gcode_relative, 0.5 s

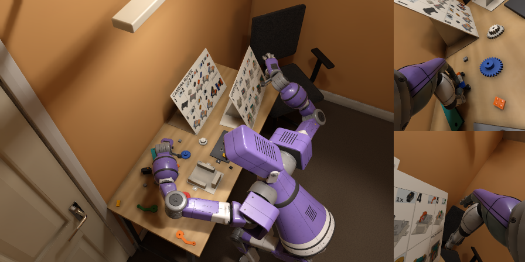R 447 -599 239, 42 -49 -77, 50 -58 64, 96, tips 15 -12 123, 21 106 124, 4 106 125, -13 107 122. L 648 67 24, 12 7 -99, -48 87 0, 5, tips 17 -32 107, 18 -59 108, 7 -45 63, -10 -43 56. Base. Camera -19 699 1495, 34 -47 -82, -82 -57 -2

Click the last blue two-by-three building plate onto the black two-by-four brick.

T2 G91 G1 X-0.3 Y1.3 Z0.0 A0.5 B-1.4 C0.5 S0.7
T2 M100 (thumb) -0.2 3.2 1.4
T2 M100 (index) -0.1 -3.6 1.2
T2 M100 (middle) 0.0 1.2 2.5
T2 M100 (ring) 0.0 1.1 1.3
